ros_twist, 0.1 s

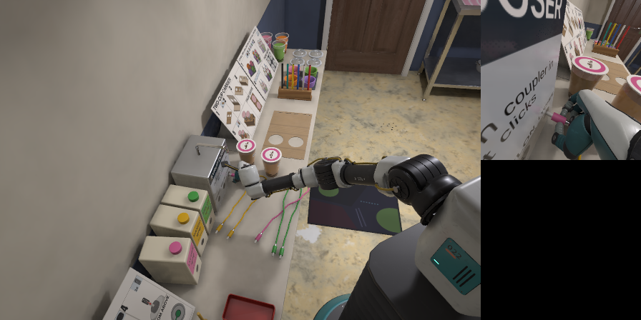R 278 -777 34, 35 -28 -89, -62 -78 0, 3, tips 19 34 106, 18 59 107, 6 45 63, -10 43 55, -22 42 50. Base. Camera 512 68 1099, -20 -65 -74, -91 40 -10

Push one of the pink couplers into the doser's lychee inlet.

twist: {linear: {x: 0.016, y: -0.012, z: 0.016}, angular: {x: -0.06, y: -0.05, z: -0.08}}
gripper: {position: 0.000}
thumb: {thumb_x: 0.000, thumb_y: 0.000, thumb_z: 0.000}
index: {index_x: 0.000, index_y: 0.000, index_z: 0.000}
middle: {middle_x: 0.000, middle_y: 0.000, middle_z: 0.000}
ring: {ring_x: 0.000, ring_y: 0.000, ring_z: 0.000}
little: {little_x: 0.000, little_y: 0.000, little_z: 0.000}
cmd_vel: {linear: {x: 0.000, y: 0.000}, angular: {z: 0.00}}
